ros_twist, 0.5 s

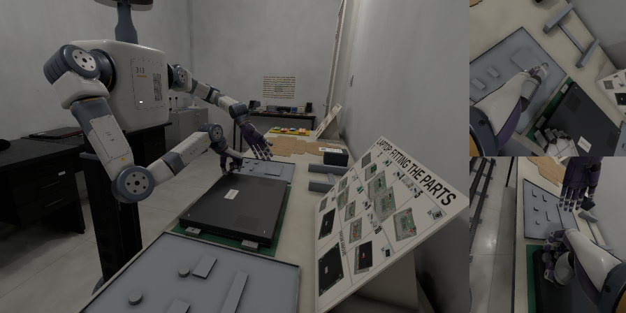R 380 152 20, 2 2 -100, 49 87 3, 6, tips 9 32 108, 26 61 108, 6 45 70, -9 41 62, -21 41 56. L 465 256 111, 30 -81 -50, -54 -58 61, 30, tips 56 -104 74, 27 -143 97, 4 -154 102, -18 -145 97, -40 -123 85. Base. Camera 688 -689 380, -31 90 -30, 94 33 3

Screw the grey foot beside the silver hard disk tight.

right_twist: {linear: {x: 0.000, y: 0.000, z: 0.000}, angular: {x: 0.00, y: 0.00, z: 0.00}}
right_gripper: {position: 0.000}
right_thumb: {thumb_x: 0.011, thumb_y: -0.002, thumb_z: -0.001}
right_index: {index_x: -0.007, index_y: 0.001, index_z: 0.000}
right_middle: {middle_x: 0.000, middle_y: 0.000, middle_z: 0.000}
right_ring: {ring_x: 0.000, ring_y: 0.000, ring_z: 0.000}
right_little: {little_x: 0.000, little_y: 0.000, little_z: 0.000}
left_twist: {linear: {x: 0.000, y: 0.000, z: 0.000}, angular: {x: 0.00, y: 0.00, z: 0.00}}
left_gripper: {position: 0.029}
left_thumb: {thumb_x: 0.000, thumb_y: 0.000, thumb_z: 0.000}
left_index: {index_x: 0.000, index_y: 0.000, index_z: 0.000}
left_middle: {middle_x: 0.000, middle_y: 0.000, middle_z: 0.000}
left_ring: {ring_x: 0.000, ring_y: 0.000, ring_z: 0.000}
left_little: {little_x: 0.000, little_y: 0.000, little_z: 0.000}
cmd_vel: {linear: {x: 0.000, y: 0.000}, angular: {z: 0.000}}
